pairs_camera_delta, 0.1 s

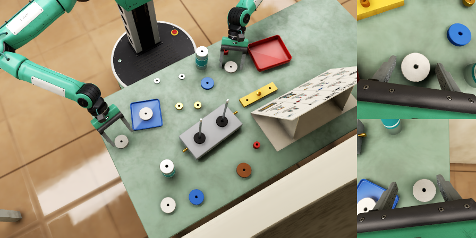R -227 68 1153, 48 73 49, -75 63 -20, 80. L 235 -239 1300, -7 89 46, -99 -13 10, 80. Base. Camera 1155, -5 -36 -93

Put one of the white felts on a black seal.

R: position x=-10 y=+13 z=+16 rotation rx=-0.1 ry=-0.1 rz=+0.2 | L: position x=+0 y=+0 z=+0 rotation rx=+0.0 ry=-0.1 rz=+0.0 | base forward=+0 left=+0 turn_left=+0.0
